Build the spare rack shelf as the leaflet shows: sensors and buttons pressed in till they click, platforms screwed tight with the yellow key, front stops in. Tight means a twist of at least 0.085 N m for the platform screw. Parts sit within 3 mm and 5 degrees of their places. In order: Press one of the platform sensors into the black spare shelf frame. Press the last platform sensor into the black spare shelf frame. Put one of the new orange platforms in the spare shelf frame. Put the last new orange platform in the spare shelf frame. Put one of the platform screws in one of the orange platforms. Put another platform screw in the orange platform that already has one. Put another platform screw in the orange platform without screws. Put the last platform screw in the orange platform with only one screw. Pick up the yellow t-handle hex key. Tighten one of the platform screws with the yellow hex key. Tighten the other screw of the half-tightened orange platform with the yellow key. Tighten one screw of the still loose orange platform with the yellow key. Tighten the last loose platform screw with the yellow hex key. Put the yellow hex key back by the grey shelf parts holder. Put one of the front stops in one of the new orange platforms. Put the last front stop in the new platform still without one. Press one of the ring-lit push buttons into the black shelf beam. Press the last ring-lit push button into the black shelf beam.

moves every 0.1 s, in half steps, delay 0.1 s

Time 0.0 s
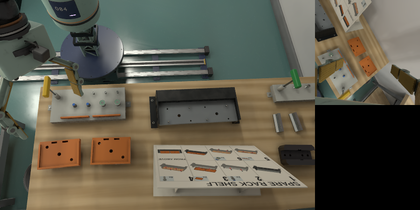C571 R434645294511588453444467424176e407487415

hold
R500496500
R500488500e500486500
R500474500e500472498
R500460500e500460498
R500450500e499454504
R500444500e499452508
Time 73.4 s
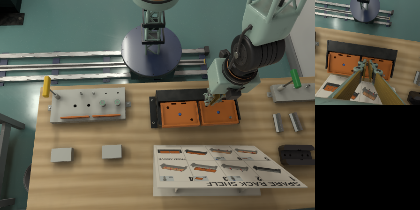C571 R560683320499600501600501507008e546493369

hold
R500500500500502500500
hold
hold
hold
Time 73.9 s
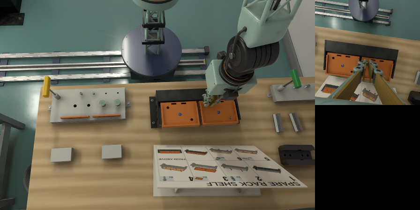C571 R560685320500600500600500506008e545494368

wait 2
R500504502
R500508502
R500512500
R500512500
R500512500
R500512500
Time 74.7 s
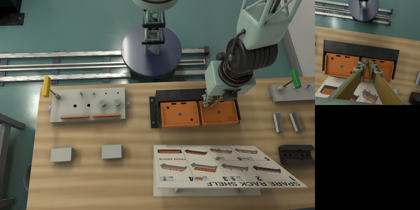C571 R560687320500600500600500507008e546495367

R500512500
R500512500
R500510500
R500510500
R500508500
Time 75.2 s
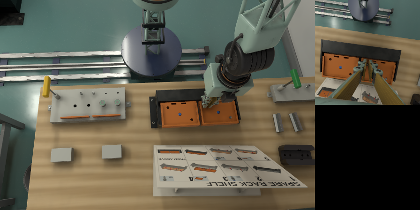C571 R560690321500600500600500507008e546497366

hold
hold
hold
R500500500500500500514
R500500500500500500507
hold
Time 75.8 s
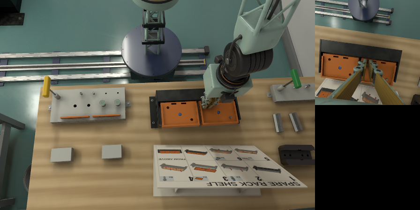C571 R560691320500600500600500506008e546498365

hold
hold
R500498500
R500492500500500500504
R500482500
R498470502
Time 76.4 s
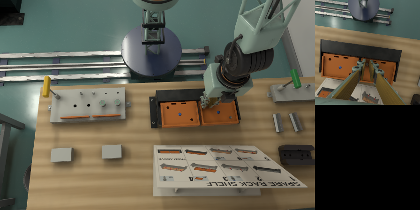C571 R560690320500600500600500507018e546498365

R494462501500498500500
R471464504
R436476507500498500500
R407488511502498500500
R393494513502498500500
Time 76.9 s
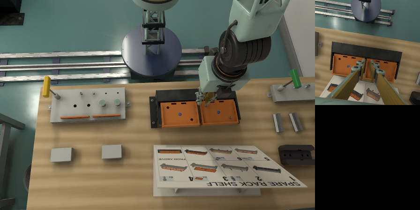C571 R551682322500600499600500508019e541491370

R391498515502498500504
R391498517500498502500
R391500517500498502500
R391500515502498502497
R389500514502498502500
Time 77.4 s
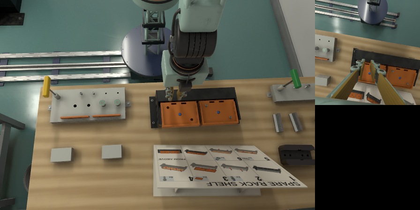C571 R523682325502600499599499510023e521488369

R391500515501498504500
R392500517501496504500
R391500515
R389502514499498504500
R391500515499498504500
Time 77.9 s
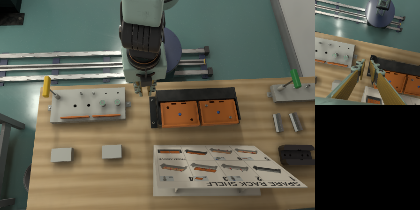C571 R495682329502600500599498513020e500487370

R391500515499498504504
R391500513501498504500
R391502515
R391502515501498504500
R391508515500498502497
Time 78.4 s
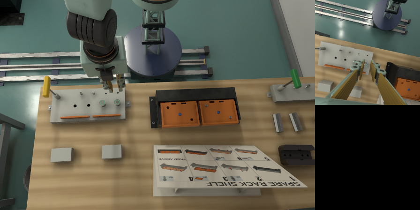C571 R467682332501600500599499514024e479487373

R391514515500498502500
R407532513501498504500
R436554509501496504500
R467562503
R486552500
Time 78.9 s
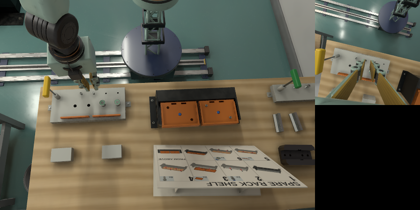C571 R445690335502600501598498517021e460493373

R498530500
R502516500497500504504
R502510500
hold
R500502498500500502497
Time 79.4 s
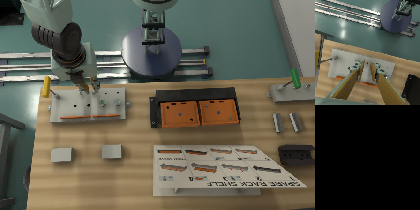C571 R444696335500600500599500517025e458500369

hold
hold
R500500500
hold
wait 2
R500508500
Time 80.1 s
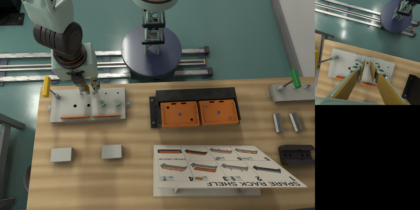C571 R444697335500600500599500517022e458500369

R500516500
R500520500
R500516500
R500510500
R500508500
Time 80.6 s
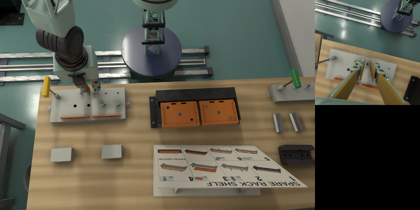C571 R444700336500600500599500517022e457502367

hold
hold
R500500500500500500478
hold
hold
hold
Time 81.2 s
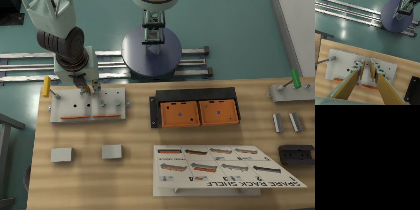C571 R444701335500600500599500517017e457503367

hold
hold
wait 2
R500484500
R500466500
R500440500
